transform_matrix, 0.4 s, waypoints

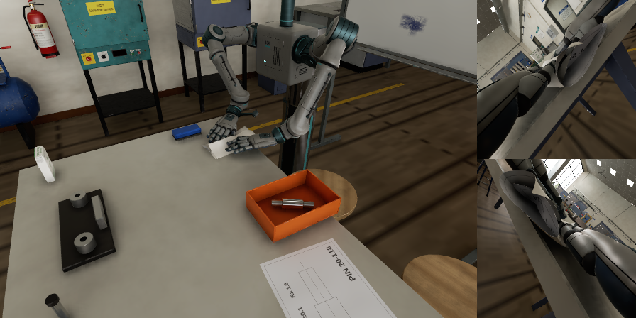R 552 193 835, 37 12 -92, 78 50 38, 25, tips 52 105 74, 25 139 93, 4 151 96, -18 142 92, -40 121 80. L 535 325 843, 34 -20 -92, -77 51 -40, 22, tips 58 -103 74, 27 -140 92, 5 -140 106, -18 -141 93, -39 -120 81. Camera 1102 1032 1492, -48 -65 -59, -80 60 -2
right matrix: -0.506 0.779 0.370 0.552 0.858 0.498 0.124 0.193 -0.087 0.381 -0.921 0.835; gripper: 0.025; thumb: 0.052 0.105 0.074; index: 0.025 0.139 0.093; middle: 0.004 0.151 0.096; ring: -0.018 0.142 0.092; little: -0.040 0.121 0.080
left matrix: -0.544 -0.766 0.343 0.535 -0.839 0.506 -0.200 0.325 -0.020 -0.397 -0.918 0.843; gripper: 0.022; thumb: 0.058 -0.103 0.074; index: 0.027 -0.140 0.092; middle: 0.005 -0.140 0.106; ring: -0.018 -0.141 0.093; little: -0.039 -0.120 0.081

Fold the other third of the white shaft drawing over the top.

right matrix: -0.508 0.783 0.359 0.553 0.858 0.498 0.126 0.189 -0.080 0.372 -0.925 0.835; gripper: 0.024; thumb: 0.051 0.105 0.075; index: 0.026 0.138 0.094; ring: -0.018 0.142 0.091
left matrix: -0.540 -0.775 0.328 0.535 -0.841 0.505 -0.193 0.327 -0.017 -0.380 -0.925 0.840; gripper: 0.020; thumb: 0.059 -0.102 0.075; index: 0.026 -0.140 0.092; middle: 0.004 -0.135 0.111; ring: -0.017 -0.142 0.092; little: -0.040 -0.120 0.081
